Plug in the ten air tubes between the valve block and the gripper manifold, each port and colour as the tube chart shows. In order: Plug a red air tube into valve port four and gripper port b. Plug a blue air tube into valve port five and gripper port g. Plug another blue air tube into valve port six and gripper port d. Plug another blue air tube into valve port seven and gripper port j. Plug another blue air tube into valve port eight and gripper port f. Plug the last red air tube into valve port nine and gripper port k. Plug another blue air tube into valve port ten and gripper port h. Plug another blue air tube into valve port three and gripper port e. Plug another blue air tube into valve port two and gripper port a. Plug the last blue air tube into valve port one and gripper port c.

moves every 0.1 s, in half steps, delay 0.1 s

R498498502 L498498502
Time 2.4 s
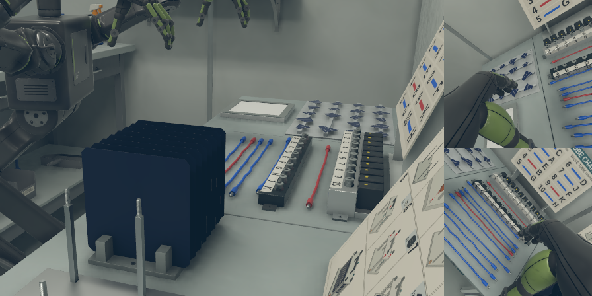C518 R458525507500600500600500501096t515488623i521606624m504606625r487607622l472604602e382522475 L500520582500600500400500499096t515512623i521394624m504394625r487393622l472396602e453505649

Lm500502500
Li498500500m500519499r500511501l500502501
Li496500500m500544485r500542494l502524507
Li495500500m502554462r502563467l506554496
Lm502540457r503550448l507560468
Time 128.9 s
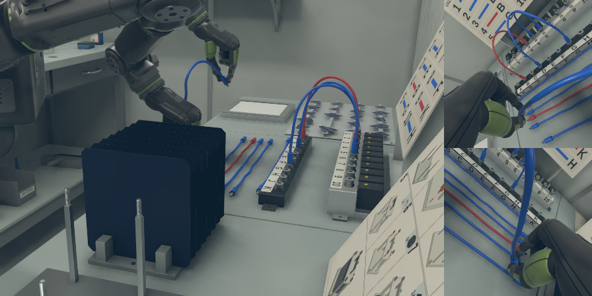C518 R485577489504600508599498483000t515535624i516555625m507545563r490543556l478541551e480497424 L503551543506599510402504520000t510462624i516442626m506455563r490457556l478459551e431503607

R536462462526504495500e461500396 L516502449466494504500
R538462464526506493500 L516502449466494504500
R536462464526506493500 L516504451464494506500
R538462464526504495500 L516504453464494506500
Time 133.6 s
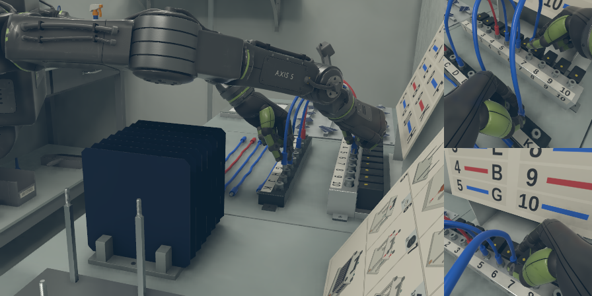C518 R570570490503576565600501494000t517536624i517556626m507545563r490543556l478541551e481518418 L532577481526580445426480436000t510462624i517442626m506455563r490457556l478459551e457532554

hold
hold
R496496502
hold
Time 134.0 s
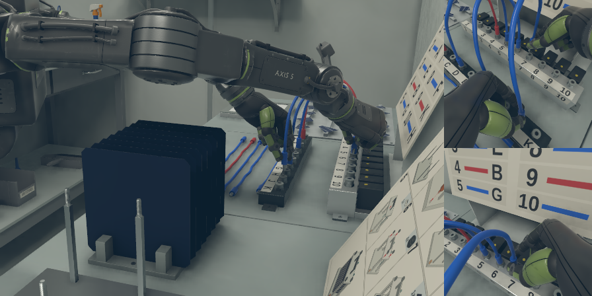C518 R570570490503576565600501494000t517536624i517556626m507545563r490543556l478541551e482518418 L532577481526580445426480436000t510462624i517442626m506455563r490457556l478459551e457532555

hold
hold
hold
hold
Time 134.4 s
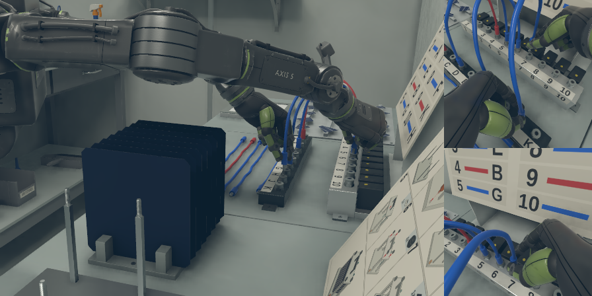C518 R570570490503576565600501494000t517536624i517556626m507545563r490543556l478541551e482518418 L532577481526580445426480436000t510462624i517442626m506455563r490457556l478459551e457532555

hold
hold
hold
hold
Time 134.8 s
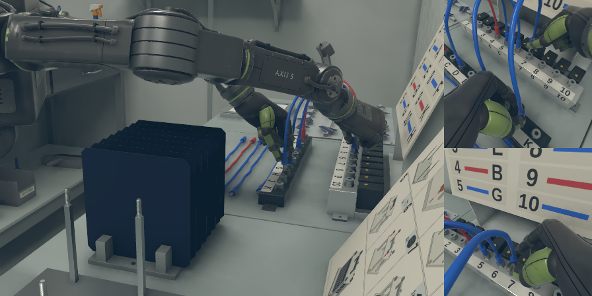C518 R570570490503576565600501494000t517536624i517556626m507545563r490543556l478541551e482518418 L532577481526580445426480436000t510462624i517442626m506455563r490457556l478459551e457532555

hold
hold
hold
hold
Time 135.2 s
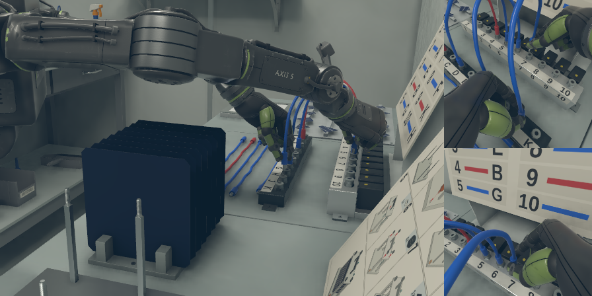C518 R570570490503576565600501494000t517536624i517556626m507545563r490543556l478541551e482518418 L532577481526580445426480436000t510462624i517442626m506455563r490457556l478459551e457532555

hold
hold
hold
hold
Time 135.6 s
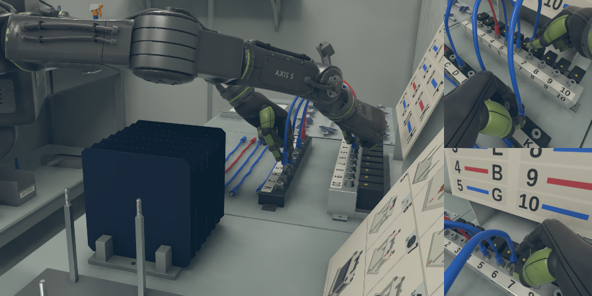C518 R570570490503576565600501494000t517536624i517556626m507545563r490543556l478541551e482518418 L532577481526580445426480436000t510462624i517442626m506455563r490457556l478459551e457532555

Rt502516494
hold
hold
hold
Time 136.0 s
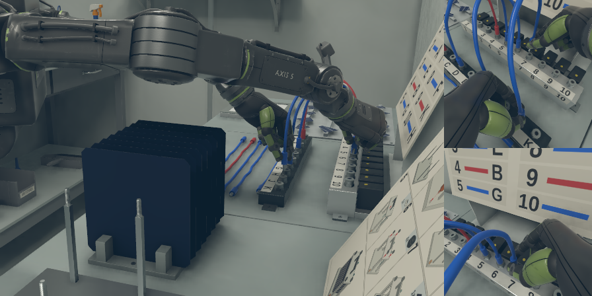C518 R570570490503576565600501494000t516536624i517556626m507545563r490543556l478541551e482518418 L532577481526580445426480436000t510462624i517442626m506455563r490457556l478459551e457532555

hold
hold
hold
hold
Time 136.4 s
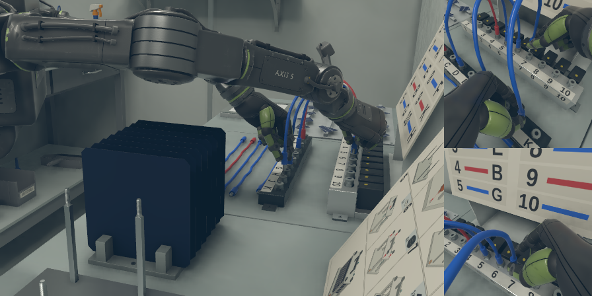C518 R570570490503576565600501494000t516536624i517556626m507545563r490543556l478541551e482518418 L532577481526580445426480436000t510462624i517442626m506455563r490457556l478459551e457532555

hold
hold
hold
hold
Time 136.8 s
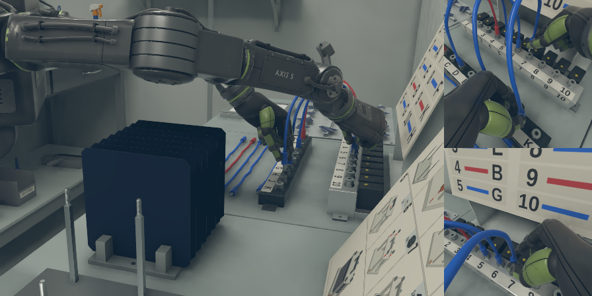C518 R570570490503576565600501494000t516536624i517556626m507545563r490543556l478541551e482518418 L532577481526580445426480436000t510462624i517442626m506455563r490457556l478459551e457532555

hold
hold
hold
hold
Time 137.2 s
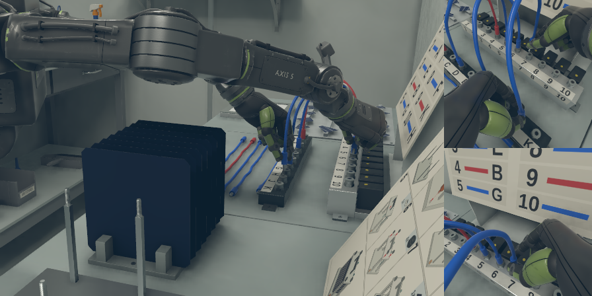C518 R570570490503576565600501494000t516536624i517556626m507545563r490543556l478541551e482518418 L532577481526580445426480436000t510462624i517442626m506455563r490457556l478459551e457532555

hold
hold
hold
hold
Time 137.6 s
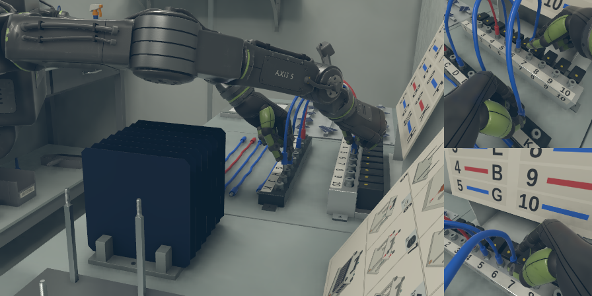C518 R570570490503576565600501494000t516536624i517556626m507545563r490543556l478541551e482518418 L532577481526580445426480436000t510462624i517442626m506455563r490457556l478459551e457532555

hold
hold
hold
R494500500494498496500 L494504500510500494500
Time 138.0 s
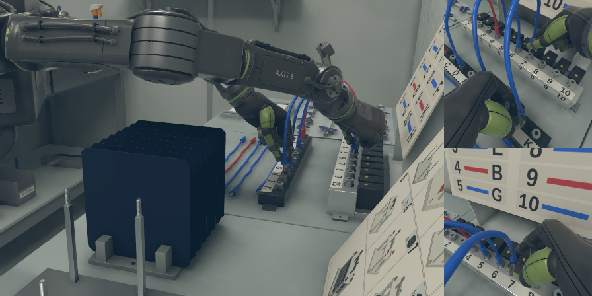C518 R570570490503576565600501494000t516536624i517556626m507545563r490543556l478541551e482518418 L532577481526580445426480436000t510462624i517442626m506455563r490457556l478459551e457532555

R494506500490498495500 L492510500519500489500
R494508502e502490510 L492512498516500491500
R494510502e504498510 L496510500
R496508502e502504506 L500510500
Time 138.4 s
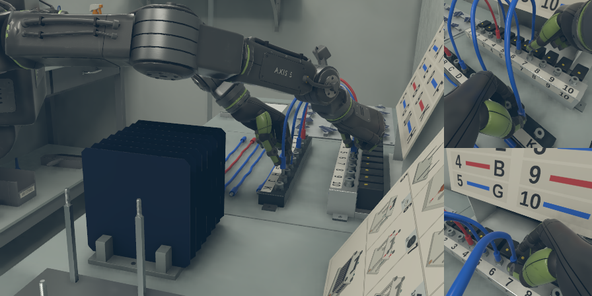C518 R570572489505579562600498495000t516536624i517556626m507545563r490543556l478541551e482516419 L531580481530583453425490434000t510462624i517442626m506455563r490457556l478459551e457532552

R496508502e502512504 L500508500
R496502502
L498500500t502488496i501513495
Lt503485495i502515494
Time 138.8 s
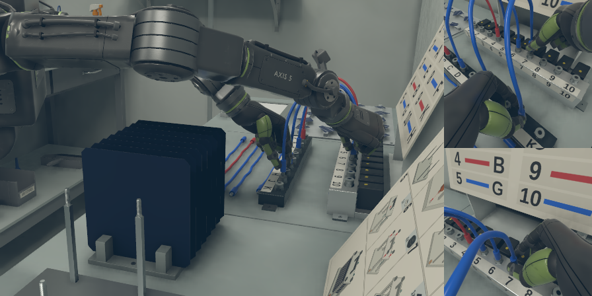C518 R570573489505579562600498495000t516536624i517556626m507545563r490543556l478541551e482517420 L532581481530583453425490434000t510462624i516443626m506455563r490457556l478459551e457533552

Lt503483494i503517493
R496500502 Lt504481493i504519492
Lt504479492i503521491
Lt504477491i501522491
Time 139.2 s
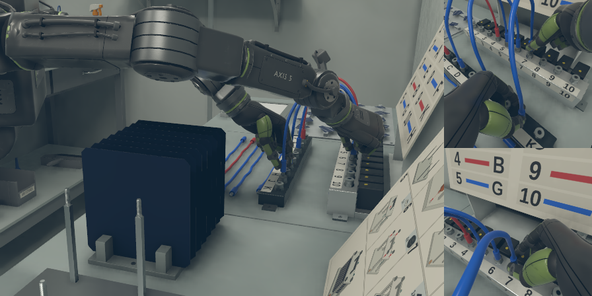C518 R570574489505579562600498495000t516536624i517556626m507545563r490543556l478541551e482518420 L531581480530583453425490434000t508460623i521444626m506455563r490457556l478459551e457533551

Lt506479491i499520491
hold
Lt510480493i502522490
hold
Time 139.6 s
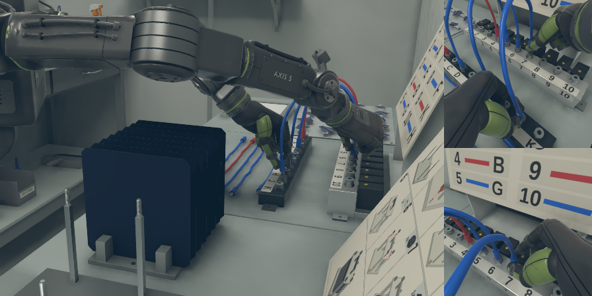C518 R570574489505579562600498495000t516536624i517556626m507545563r490543556l478541551e482518420 L532581480530583453425490434000t505460622i516444625m506455563r490457556l478459551e457532551

hold
hold
Lt511479492
hold
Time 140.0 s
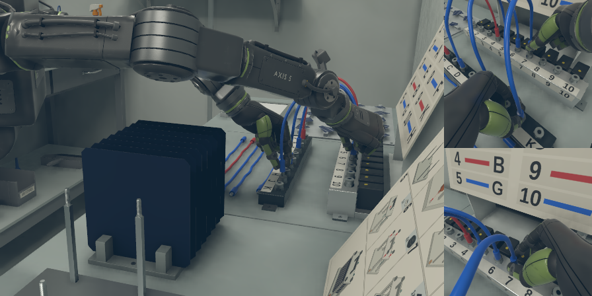C518 R570574489505579562600498495000t516536624i517556626m507545563r490543556l478541551e482518420 L532581480530583453425490435000t506460623i518444626m506455563r490457556l478459551e457533551

hold
hold
Lt512479491i502521490
hold
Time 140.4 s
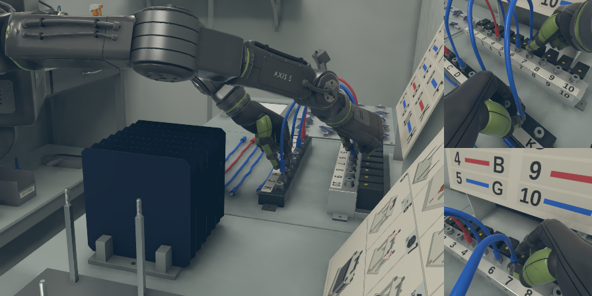C518 R570574489505579562600498495000t516536624i517556626m507545563r490543556l478541551e482518420 L532581480530583453425490435000t506460623i518444626m506455563r490457556l478459551e457533551

hold
hold
hold
hold
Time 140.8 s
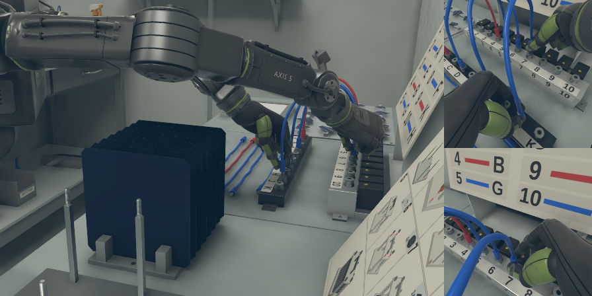C518 R570574489505579562600498495000t516536624i517556626m507545563r490543556l478541551e482518420 L532581480530583453425490434000t507461623i517444626m506455563r490457556l478459551e457533551

Lt513478492
hold
Rt502515495i503482492
hold
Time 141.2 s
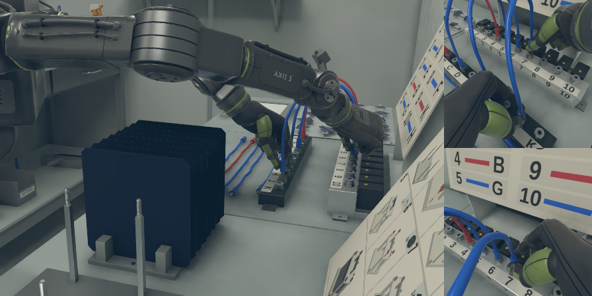C518 R570574490505579562600498495000t516536624i518556626m506545563r490543556l478541551e482518420 L532581480530583453425490434000t509462623i517444626m506455563r490457556l478459551e457533551

hold
hold
Lt509479492i503518492r500499500
Lt508481493i502516493
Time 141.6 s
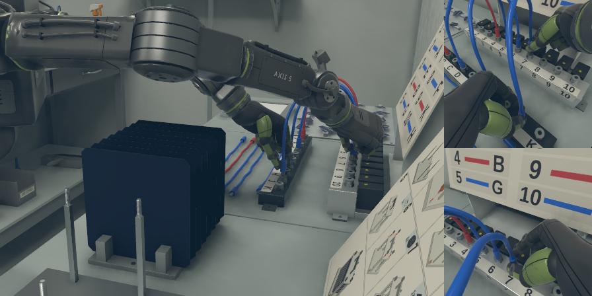C518 R570574489505579562600498495000t516536624i520556626m506545563r490543556l478541551e482518420 L532581480530583453425490434000t511462624i519444626m506455563r490457556l478459551e457533551

Lt507479492i500517493
Lt507478491i499519491
Rt503516494i499482492 Lt507477490i502522490
Lt506480492i498520491
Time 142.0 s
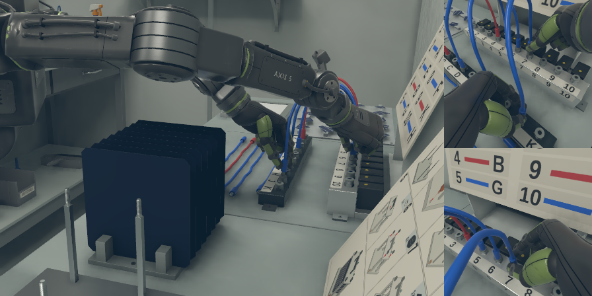C518 R570574489505579562600498495000t516536624i518556626m506545563r490543556l478541551e482518420 L531581480530583453425490435000t511458622i526444626m506455563r490457556l478458551e457533551

Lt508481492i494521490
Rt504516494i503483493
Lt512478491
hold
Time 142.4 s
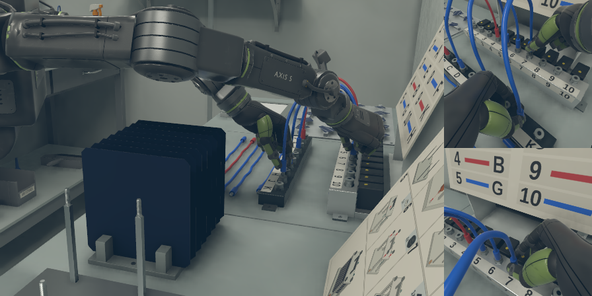C518 R570574490505579562600498495000t517535624i516556625m507545563r490543556l478541551e482518420 L532581480530583453425490434000t509461623i516443626m506455563r490457556l478458551e457532551

hold
hold
hold
hold
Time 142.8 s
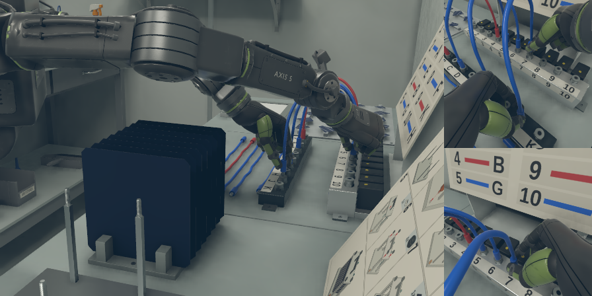C518 R570574489505579562600498495000t517535624i516556625m507545563r490543556l478541551e482518420 L532581480530583453425490434000t510461623i516443626m506455563r490457556l478458551e457533551

hold
Rt503520492i504480491 L498500500t510473488i505526488
R496500502t504530486i506470484r500500501l500500501 L498502498t511466482i507533482
R496504500t504533483i507467481 L498504498t511465482i507534482
R496506500t505533483i508466480 L496508498i507534481
